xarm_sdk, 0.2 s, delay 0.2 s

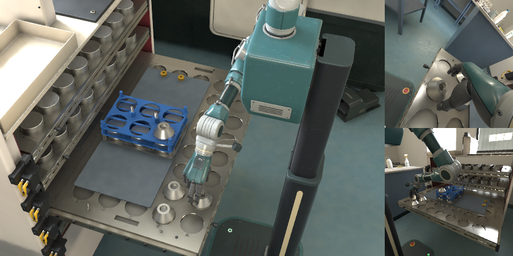R 217 74 68, 0 1 -100, 13 99 1, 85, tips 15 -3 125, 24 96 126, 6 97 125, -10 40 66, -21 39 60. Base. Camera -23 999 1394, 19 -66 -73, -96 -29 1
arm.set_servo_cartesian([216.9, 74.0, 67.5, 179.6, 0.0, 172.8])
arm.set_gripper_position(752)
arm.move_thumb(15.1, -3.4, 124.7)
arm.move_index(24.0, 96.3, 125.6)
arm.move_middle(6.3, 96.8, 125.2)
arm.move_ring(-10.1, 40.2, 65.9)
arm.move_little(-21.1, 38.7, 59.8)
base.move(0.0, 0.0, 0.0)

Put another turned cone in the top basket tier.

arm.set_servo_cartesian([215.2, 75.1, 59.1, 179.4, -0.4, 173.3])
arm.move_thumb(15.3, -3.5, 124.6)
arm.move_index(23.9, 95.8, 125.6)
arm.move_middle(6.2, 96.3, 125.2)
arm.move_ring(-10.1, 40.7, 65.5)
arm.move_little(-20.8, 38.6, 59.8)
